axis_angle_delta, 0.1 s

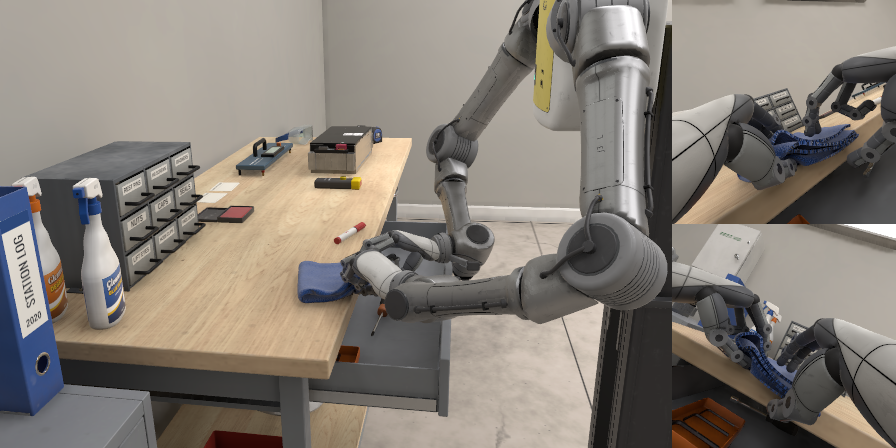R 441 79 167, 70 37 -61, 62 13 78, 48, tips 13 19 134, 25 83 136, 7 83 135, -11 43 71. L 467 143 174, 52 -55 -66, -62 29 -73, 9, tips 17 -39 133, 25 -65 134, 6 -64 135, -11 -45 61. Camera 282 1288 688, 18 -93 -32, -98 -18 -3

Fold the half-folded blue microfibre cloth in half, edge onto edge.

right position: 0.1 0.0 0.0; rotation: 1.00 -0.05 0.00 0.4; gripper: 4.5; thumb: 0.1 0.3 0.0; index: 0.0 -0.2 0.0; middle: 0.0 -0.2 0.0; ring: 0.0 0.0 0.0
left position: 0.0 0.0 0.0; gripper: 0.0; thumb: 0.0 -0.6 -0.2; index: 0.0 0.4 -0.1; middle: 0.0 0.4 -0.2; ring: 0.0 -0.1 -0.1
